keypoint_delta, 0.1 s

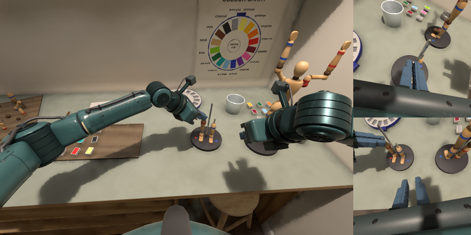R 199 327 299, -10 82 57, 98 0 18, 15. L 96 379 439, 71 64 29, 38 0 -92, 4. Base. Head 0 41. Camera 504, 0 66 75, 100 0 0

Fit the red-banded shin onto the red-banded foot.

L499502499498499504502499496 B500500500
